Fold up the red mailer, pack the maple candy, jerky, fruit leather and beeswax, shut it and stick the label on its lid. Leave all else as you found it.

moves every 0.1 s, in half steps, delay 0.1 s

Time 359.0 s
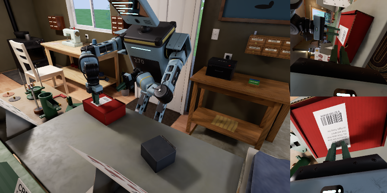C529 R426636473499600500575500434018e400577546 L455626500438526426516597520009e531620477

hold
R500506500
hold
R500508500
R500510500
R500512500
R500514500
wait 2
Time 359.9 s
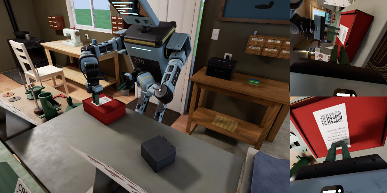C529 R426636473499600500575500434018e400577546 L455626500438525426516597520009e531621477

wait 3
R500498500
R503496503503500497500
R511494514
R521494527
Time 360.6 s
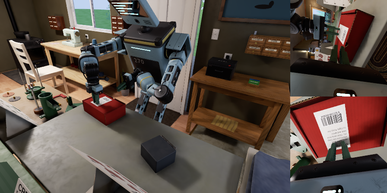C529 R426636473500600501575501434018e400577546 L455626500438525426516597520009e531621477

R525498533
R526506531
R516510518
R506510505
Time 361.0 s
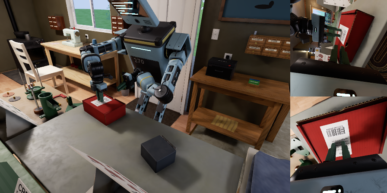C529 R431636480500600501575500434018e397577549 L455625500438525426516597520009e531621477

R502506501
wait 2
R500506500
R500508500
R500510500
R500512500
hold
R500514500
hold
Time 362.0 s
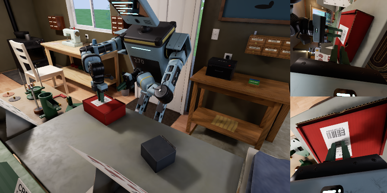C529 R432637480500600500575500434018e397578549 L455626500438525426516597520009e531621477

hold
R500512500
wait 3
R500498500
R504496506
R512494516500498500500
R520494529
R525500533
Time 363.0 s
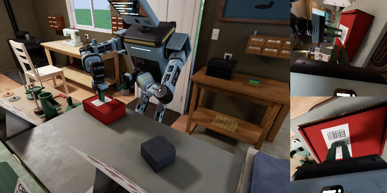C529 R433636482500600501576501435018e397578550 L455626500438525426516597520009e531621477

R524506530
R516510518
R506512507
hold
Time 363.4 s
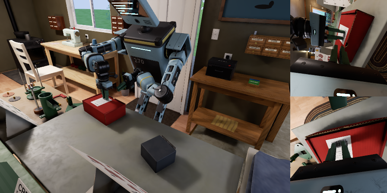C529 R438637488500600501576501435018e395579552 L455625500438525426516597520009e531621477

hold
R502508501
R502510501
R502512501 L500500500
R502512501503500499500
hold
R502514501
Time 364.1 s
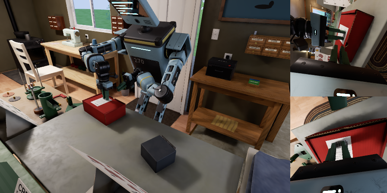C529 R438637488500600501576501435018e395579552 L455626500438525426516597520009e531621477

hold
hold
R502512501
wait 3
R501492503 L509494484e521506496
R503470503 L519486467e546510490
R501444503 L528480453500502500500e568510485
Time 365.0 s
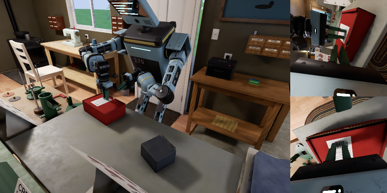C529 R438635488500600501576501435018e395579552 L457625498438526426516597520009e533621477

R498434504 L530478452499504502500e576510486
R497458503 L523486469
R498486499
R498500499
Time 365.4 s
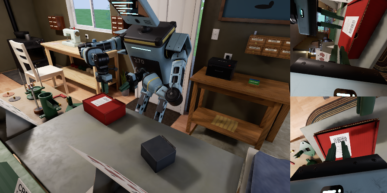C529 R438625489500600501576501435018e394574552 L462621490436525427516597519009e546623474

hold
R499498502500500500540 L502498495498500499540
R488484512500500500540 L516492474498502499540
R473470525500498500540 L531488450500502500540
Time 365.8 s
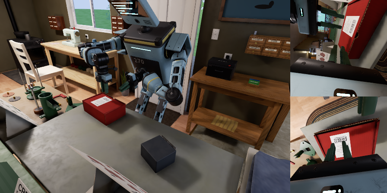C529 R437624489500600502576501435030e394573552 L462621489436525427516597518019e547623473

R460472537500498500533 L539486438499502502540
R449484545500498500500 L538486436499502502530
R445492550500496500500 L536488435499504502500
R442494551 L536490435
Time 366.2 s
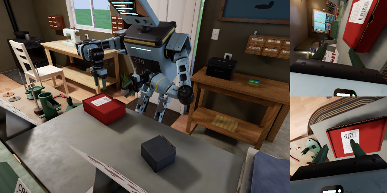C529 R427619498500600501577501436070e387571560 L470618475435524428516597518070e562616467

R442492551500496500500e465492563 L537494433500502500500e582448484
R442492551 L537498433499502502500
R441494553502498501500 L538498436497502501500
R443496553502496501500 L540498439498504499500
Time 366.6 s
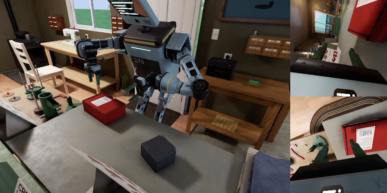C529 R415618509500600501578500438070e379570575 L478616461433523429515597517070e581605464

R446492552 L543496443
R446492552500498500500 L545496443499502502500e569448513
R446490552501496498500 L549498445499502502500
R444490552 L553500445500502500500
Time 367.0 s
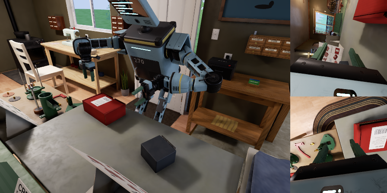C529 R402616521500600501580500440070e374570590 L488615448431521431515598515070e597594466

R442490551500498500500e493490565 L555500446500502500500
R446492548499496502500 L551498450499504502500
R458494536 L539498463
R473496525 L524500476
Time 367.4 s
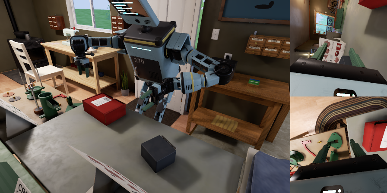C529 R390614532500600500582500442070e373569605 L499615437430521432515598515070e611584472

R486498511 L511500485
L504500495
R500500500
hold
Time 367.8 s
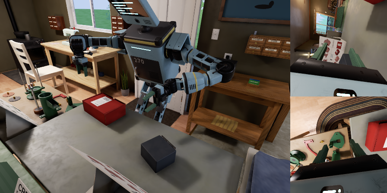C529 R388614534500600500582500442070e373569609 L502615434430521432515598515070e614581474

hold
hold
hold
hold
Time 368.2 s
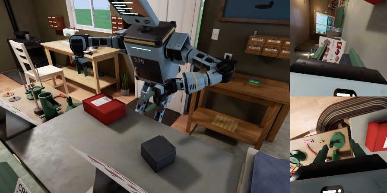C529 R388613534500600500582500442070e372569609 L502615434430521432515598515070e614581474

hold
hold
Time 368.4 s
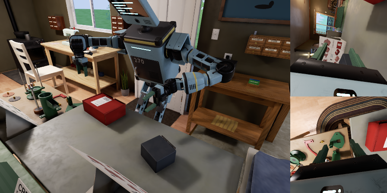C529 R388613534500600500582500442070e373569609 L502615434430521432515598515070e614581474

hold
hold
hold
hold
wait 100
done
